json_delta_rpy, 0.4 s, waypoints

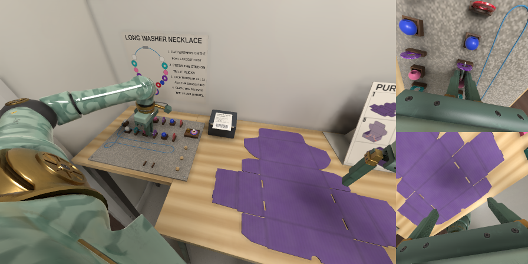R 468 -162 175, 0 0 -100, 0 -100 0, 110. L 390 519 26, -6 13 -99, -91 -42 0, 13. Base. Head 38 42. Camera 148 52 453, 58 46 -67, 62 -79 0

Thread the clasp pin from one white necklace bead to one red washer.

{"right": {"position": {"x": -0.1, "y": -0.1, "z": 0.0}}, "left": {"position": {"x": 0.0, "y": 0.0, "z": -0.7}, "grip": 0.00}}
